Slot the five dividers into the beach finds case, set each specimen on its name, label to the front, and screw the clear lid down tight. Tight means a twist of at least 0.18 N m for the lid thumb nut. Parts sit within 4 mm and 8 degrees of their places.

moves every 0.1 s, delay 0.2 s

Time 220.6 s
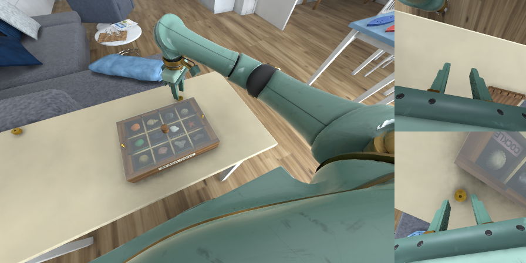C560 R486604351500600499462500407040e550565323 L385567234500600500409500460038e381538166

R500510499
R500505499
hold
hold
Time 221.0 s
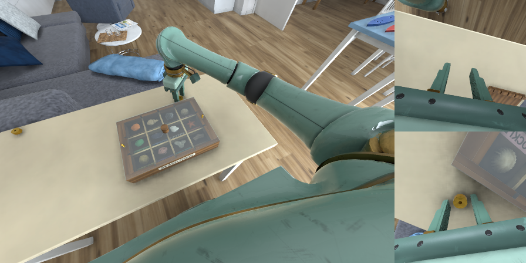C560 R486609351501600500462500407040e550568322 L385567234500600500409500460038e381538166

R500499500500500500460
hold
hold
hold
hold
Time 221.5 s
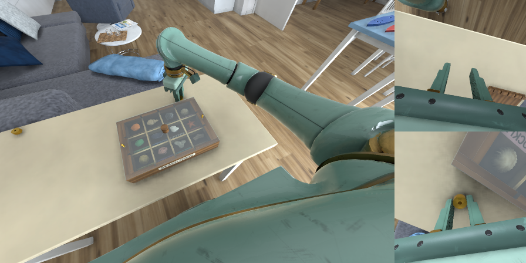C560 R486609351501600500462500407025e550568322 L385567234500600500409500460038e381538166

R501495499
R501489499
R501480500
R500476500
R501483499
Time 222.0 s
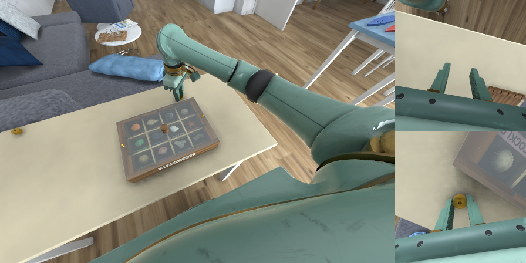C560 R486604351500600500462500407025e550565323 L385567234500600500409500460038e381538166

hold
hold
hold
hold
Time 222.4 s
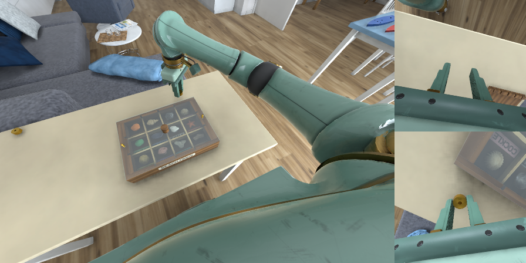C560 R486600351500600500462500407025e551562324 L385567234500600500409500460038e381538166

R502482498500495500500 L490503510500483500500
R506466493500488500500 L479507521500464500505
R517461480500482500500 L471510529500453500500
R529468467500479499500 L469511531500448501497
R534482462499480499500e540483505 L468511532501446501500
